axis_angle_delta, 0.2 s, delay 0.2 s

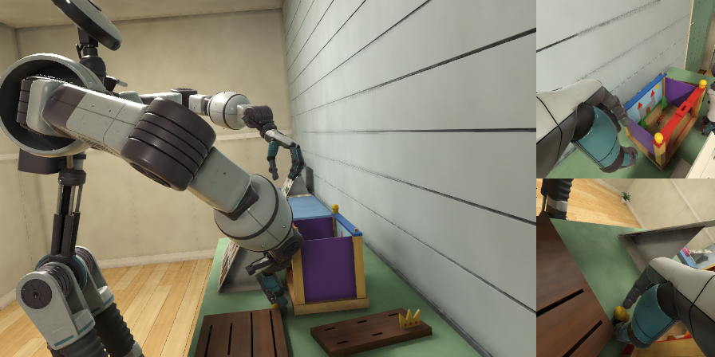R 515 -100 782, 22 13 -97, -40 92 4, 15, tips 21 33 153, 23 83 155, 9 54 93. L 584 215 1102, -13 -26 -96, -89 45 0, 38, tips 21 -29 153, 30 -87 154, 6 -87 155. Base. Camera 473 -1225 1252, 4 99 -11, 100 -5 -9

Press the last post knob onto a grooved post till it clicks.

right position: 0.0 0.0 0.0; rotation: 0.78 0.61 0.14 0.1; gripper: 0.8; thumb: 0.0 0.6 0.0; index: 0.0 -0.5 0.0; middle: 0.0 0.0 0.0
left position: 0.0 0.0 0.0; thumb: 0.0 0.0 0.0; index: 0.0 0.0 0.0; middle: 0.0 0.0 0.0
base: 0.0 0.0 0.0
